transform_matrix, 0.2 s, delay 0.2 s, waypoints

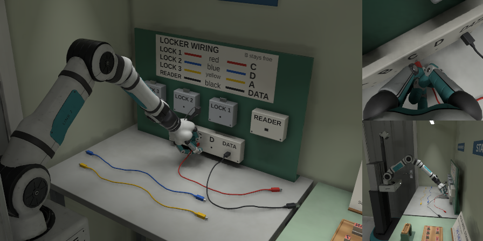R 816 -35 59, 62 -31 -72, -78 -16 -60, 30, tips 0 19 121, -21 6 82, 13 18 146, -16 22 148, 11 13 100. Base. Camera -394 -711 788, 77 48 -41, 53 -85 1
matrix: -0.071 -0.781 0.621 0.816 -0.937 -0.162 -0.311 -0.035 0.343 -0.603 -0.720 0.059; gripper: 0.030; thumb: 0.000 0.019 0.121; index: -0.021 0.006 0.082; middle: 0.013 0.018 0.146; ring: -0.016 0.022 0.148; little: 0.011 0.013 0.100
base: 0.000 0.000 0.000

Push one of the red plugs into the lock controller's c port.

matrix: -0.071 -0.781 0.621 0.804 -0.937 -0.162 -0.311 -0.022 0.343 -0.603 -0.720 0.065; gripper: 0.037; thumb: 0.000 0.027 0.108; index: -0.020 0.006 0.092; middle: 0.016 0.021 0.147; ring: -0.016 0.022 0.147; little: 0.018 0.009 0.094
